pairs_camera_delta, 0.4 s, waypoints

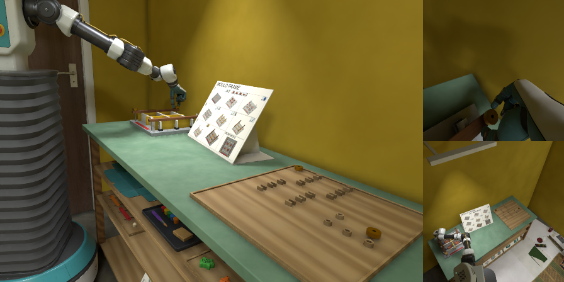R -208 -208 1639, -5 96 26, 44 -22 87, 21, tips 15 22 124, 16 72 125, 6 44 74, -10 40 65, -21 39 59. Base. Camera 1126, 5 -96 -27

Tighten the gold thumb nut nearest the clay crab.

position x=+3 y=+0 z=+0 rotation rx=+1.4 ry=-26.2 rz=-7.2 grip=+1 thumb thumb_x=+0 thumb_y=+0 thumb_z=+0 index index_x=+0 index_y=+0 index_z=+1 middle middle_x=+0 middle_y=+0 middle_z=+0 ring ring_x=+0 ring_y=+0 ring_z=+1 little little_x=+0 little_y=+0 little_z=+0 | base forward=+0 left=+0 turn_left=+0.0
